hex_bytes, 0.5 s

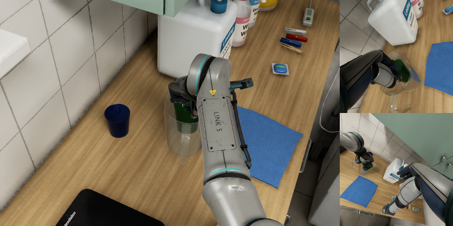R 340 381 649, 0 100 0, -81 0 59, 93, tips 15 -10 122, 21 103 119, 4 105 123, -13 105 119, -28 101 98. L 76 682 621, 2 100 -6, 30 -6 -95, 1, tips 15 -39 122, 23 -57 122, 6 -54 122, -8 -29 64, -17 -31 56. Camera 812, 2 74 67, 100 -3 0

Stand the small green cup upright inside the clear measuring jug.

8008008008008008000008008008008008008008008008008008008008008008007FA7D19FD7E6805800FFF800800800800800800800800800800800800800800800
